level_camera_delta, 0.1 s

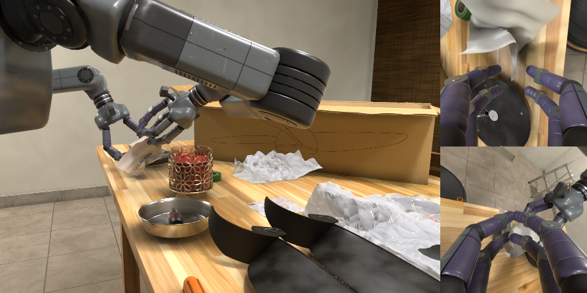R -212 156 1046, -79 57 23, -23 -61 76, 0, tips 22 -6 177, 22 7 178, -22 1 172, -22 -11 180. L -287 239 1163, 48 87 -13, -84 41 -37, 43, tips 22 31 176, 22 -31 176, -22 -31 176, -22 31 176. Camera 296, 0 18 98, 100 0 0

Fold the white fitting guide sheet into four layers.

R500500500500500500501t500519490i500470484m500482491r500534481 L505507495500500500501t500500500i500500500m500500500r500500500
